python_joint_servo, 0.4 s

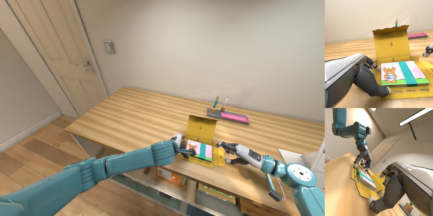R joints 12 29 0 97 103 -62 -73, 477 -191 34, 31 61 -72, 32 65 69, 43, tips 14 7 117, 15 86 118, 6 43 74. L joints 43 18 -64 112 5 -77 96, 477 -32 15, 13 -52 -85, -97 -23 -1, 40, tips 16 -11 125, 16 -87 126, 6 -44 71. Torso joints 289. Base. Head 12 38. Camera 159 18 507, 77 16 -62, 21 -98 0
right.servo_j([0.210, 0.514, -0.002, 1.701, 1.804, -1.087, -1.275])
right.gripper.move(0.043)
right.move_thumb(0.014, 0.007, 0.117)
right.move_index(0.015, 0.086, 0.118)
right.move_middle(0.006, 0.043, 0.074)
left.servo_j([0.758, 0.322, -1.119, 1.958, 0.092, -1.337, 1.669])
left.gripper.move(0.040)
left.move_thumb(0.016, -0.011, 0.125)
left.move_index(0.016, -0.087, 0.126)
left.move_middle(0.006, -0.044, 0.071)
torso.move(0.289)
base.move(0.000, 0.000, 0.000)
head.move(0.211, 0.664)

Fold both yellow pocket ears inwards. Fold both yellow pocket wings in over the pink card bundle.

right.servo_j([0.219, 0.514, -0.009, 1.740, 1.792, -1.072, -1.227])
right.gripper.move(0.041)
right.move_thumb(0.017, 0.008, 0.117)
right.move_index(0.015, 0.086, 0.119)
left.servo_j([0.756, 0.321, -1.122, 1.949, 0.099, -1.333, 1.667])
left.gripper.move(0.048)
left.move_thumb(0.015, -0.005, 0.125)
left.move_index(0.015, -0.089, 0.126)
left.move_middle(0.006, -0.043, 0.073)
head.move(0.208, 0.665)
